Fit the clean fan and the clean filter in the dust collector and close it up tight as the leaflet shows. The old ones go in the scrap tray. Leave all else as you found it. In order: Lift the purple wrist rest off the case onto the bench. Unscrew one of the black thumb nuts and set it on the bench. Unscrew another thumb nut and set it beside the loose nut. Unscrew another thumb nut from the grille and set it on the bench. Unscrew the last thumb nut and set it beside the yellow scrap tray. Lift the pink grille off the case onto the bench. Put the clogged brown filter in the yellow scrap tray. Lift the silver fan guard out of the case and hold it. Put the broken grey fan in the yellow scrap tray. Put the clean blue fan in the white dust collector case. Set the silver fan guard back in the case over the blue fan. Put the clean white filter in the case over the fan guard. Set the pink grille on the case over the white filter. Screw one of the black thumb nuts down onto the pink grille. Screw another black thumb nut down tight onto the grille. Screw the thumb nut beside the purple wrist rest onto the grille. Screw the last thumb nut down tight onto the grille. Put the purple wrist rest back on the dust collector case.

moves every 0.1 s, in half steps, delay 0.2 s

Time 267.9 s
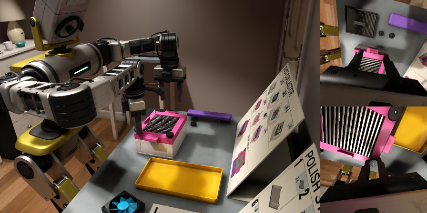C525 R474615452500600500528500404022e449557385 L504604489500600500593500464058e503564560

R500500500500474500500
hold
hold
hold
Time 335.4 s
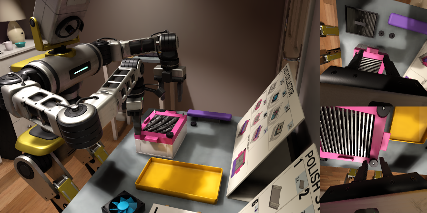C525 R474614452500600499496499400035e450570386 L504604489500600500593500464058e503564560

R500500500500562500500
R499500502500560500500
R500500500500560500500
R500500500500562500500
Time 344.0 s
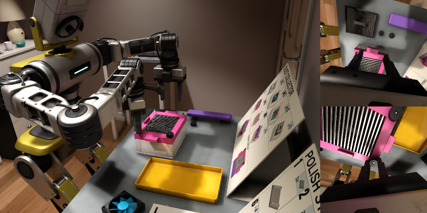C525 R474614452500600499530499404022e450571386 L504604489500600500593500464058e503564560

R500500500500460500500
hold
hold
R500500500500500500500
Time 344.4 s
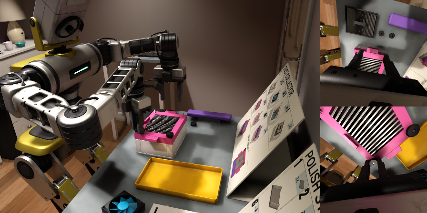C525 R474614452500600500564500423022e450571385 L504604489500600500593500464058e503564560

hold
R500498500
hold
R500498500
R500498500
hold
R500498500
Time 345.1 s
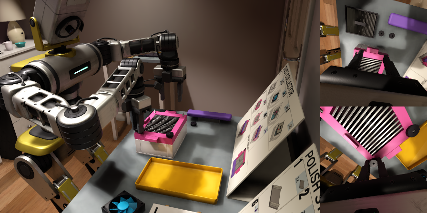C525 R474614452500600500564500423022e450571385 L504604489500600500593500464058e503564560

hold
R501498498
R500498500
R500498500
R499498502
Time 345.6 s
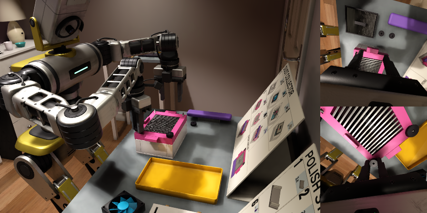C525 R474613452500600500564500423022e450570385 L504604489500600500593500464058e503564560

hold
hold
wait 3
R500498500500500500490
R500488500
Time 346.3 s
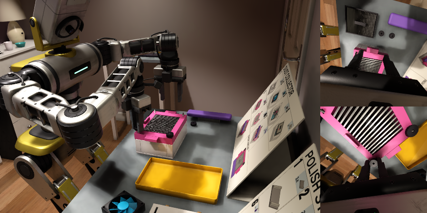C525 R474613452500600500564500423022e450570386 L504604489500600500593500464058e503564560

R498478499e499472497
R498468499e498456496 Le500500500
R495464497500502500500
R486472485500512500500
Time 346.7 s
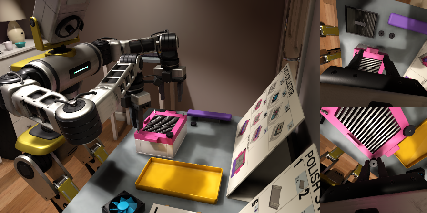C525 R473609452500600499564500423021e450567385 L504604489500600500593500464058e503563560

R475484475500522500500
R469496469500528500500
R467506465500530500500
R465510464502530501500
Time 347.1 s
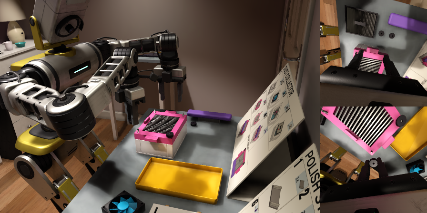C525 R470604449501600500555499416021e447562382 L504604489500600500593500464058e503564560

R463508463502530501500
R464506461499530502500
R464508461499530502500
R469516466500526500500
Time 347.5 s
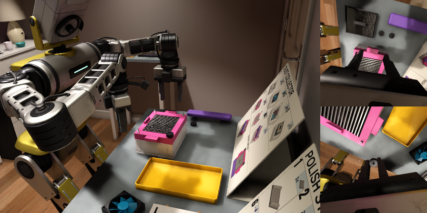C525 R462606441501600500534500406021e439564374 L504604489500600500593500464058e503564560

R475528475500522500500
R486546488e481518489
R494562499
R499568502500500500500
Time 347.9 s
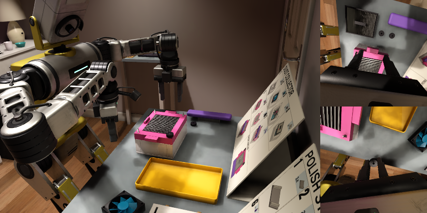C525 R456611434500600500516500401021e430566368 L504604489500600500593500464058e503564560

R499566502
R500560500
R501552498
R499538497
